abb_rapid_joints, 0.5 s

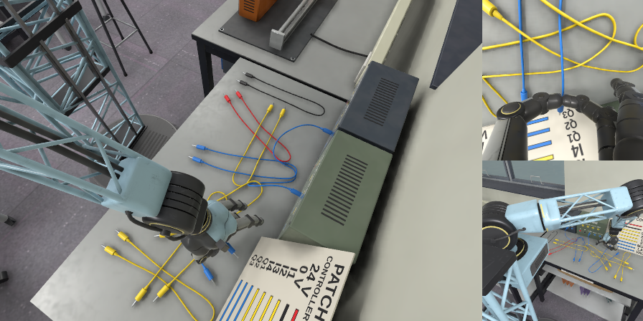R joints 59 84 41 81 -70 29 -55, 743 -368 50, 24 6 -97, 39 91 16, 0, tips 0 -11 159, 30 95 176, 0 7 162, -30 97 175. Torso joints 859. Camera 811 -469 712, -15 44 -89, 93 37 3
MoveAbsJ [58.5,83.7,41.1,81.2,-69.9,29.1,-54.9], vmax, fine, tool0;
g_MoveTo 0.0;
Set_thumb [0.0,-11.4,159.2];
Set_index [30.3,95.3,175.8];
Set_middle [0.0,6.9,161.5];
Set_ring [-30.3,96.5,175.3];
Set_torso [859.2];

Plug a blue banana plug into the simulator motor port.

MoveAbsJ [58.9,86.1,48.7,83.3,-69.9,29.4,-68.9], vmax, fine, tool0;
Set_thumb [0.0,3.7,148.7];
Set_index [30.3,95.4,175.8];
Set_middle [0.0,-17.2,143.5];
Set_ring [-30.3,94.9,176.0];
